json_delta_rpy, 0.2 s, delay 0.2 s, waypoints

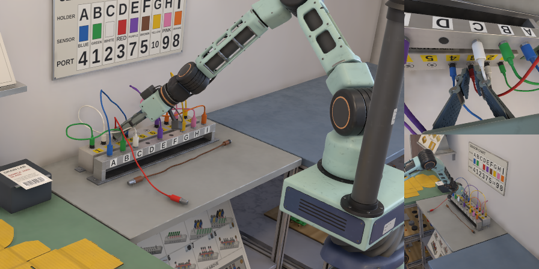R 695 107 93, 65 29 -70, -43 90 -2, 13. Base. Camera -614 1305 855, 59 -70 -39, -74 -67 9

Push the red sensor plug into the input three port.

{"arm": {"position": {"x": -1.3, "y": -0.3, "z": -18.2}, "rotation": {"roll": -0.1, "pitch": 1.0, "yaw": 0.0}, "grip": 0.00}, "base": {"forward": -0.5, "left": -0.1, "turn_left": 0.0}}
